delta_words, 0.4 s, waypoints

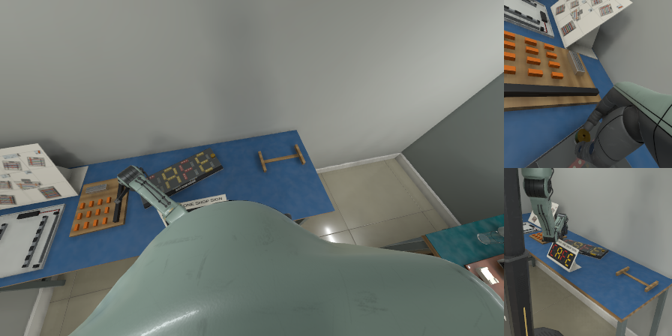R -586 806 353, -1 100 0, -86 -1 51, 11, tips 20 35 149, 20 77 151, 8 54 83, -13 51 75. Base. Camera 863, 0 86 51, 100 0 0

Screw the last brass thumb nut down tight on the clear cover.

R near 1 open 6t494496499i507502499m500500500r500500499 B500500500
